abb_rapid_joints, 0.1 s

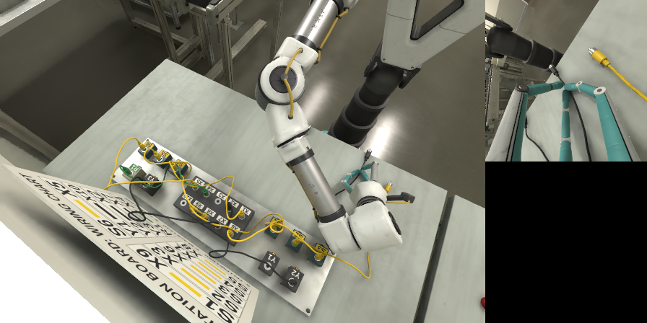R joints 74 11 -104 65 -58 101 -129, 336 40 14, -79 -3 -62, 62 2 -79, 4, tips 0 -13 200, 2 1 200, -9 4 200. Torso joints 387. Base. Camera 771 -139 688, -40 -22 -89, -46 89 -2
MoveAbsJ [73.9,11.5,-103.6,64.9,-58.3,100.6,-129.3], vmax, fine, tool0;
g_MoveTo 4.2;
Set_thumb [0.0,-12.9,199.6];
Set_index [2.2,0.9,200.0];
Set_middle [-9.3,4.4,200.2];
Set_torso [386.6];
Set_base [0.0,0.0,0.0];

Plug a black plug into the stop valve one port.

MoveAbsJ [73.7,11.0,-103.7,63.8,-58.4,100.8,-129.9], vmax, fine, tool0;
g_MoveTo 0.0;
Set_thumb [0.0,-7.9,199.6];
Set_index [-1.3,-0.6,199.7];
Set_middle [-3.3,1.4,200.1];
Set_base [0.1,0.0,0.0];
